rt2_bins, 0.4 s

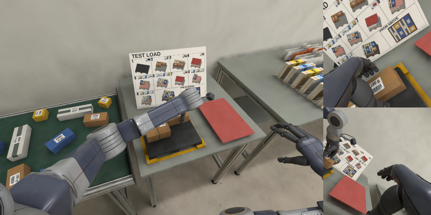R 431 -359 171, 64 30 -71, 64 30 71, 96, tips 15 -12 123, 21 106 124, 4 106 125, -13 107 122, -28 104 102. L 610 -11 77, 0 0 -100, -92 -40 0, 75, tips 15 -2 124, 21 -91 125, 4 -92 125, -12 -92 122, -28 -93 108. Base. Camera 113 9 642, 68 9 -73, 12 -99 0

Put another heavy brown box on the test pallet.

0 128 128 128 128 128 128 0 128 128 128 128 128 128 128 128 128 128 128 128 128 128 128 126 147 162 128 128 125 53 128 128 128 128 128 128 128 128 128 128 128 128 128 128 128 128 128 128
